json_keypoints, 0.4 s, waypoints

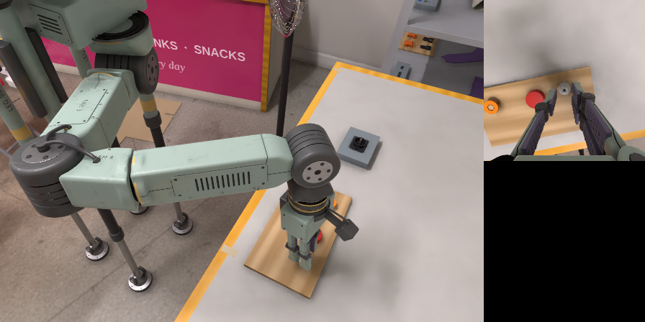R 727 -132 53, 12 -3 -99, -20 -98 0, 26. Base. Camera 782 -467 664, -33 58 -74, 87 49 -1
{"arm": {"points": [713.0, -128.7, 172.0, 731.9, -109.4, 52.8, 722.4, -154.8, 52.9]}, "base": [0.0, 0.0, 0.000]}

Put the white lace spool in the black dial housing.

{"arm": {"points": [732.6, -133.9, 160.6, 736.6, -113.4, 40.6, 728.1, -153.9, 40.5]}}
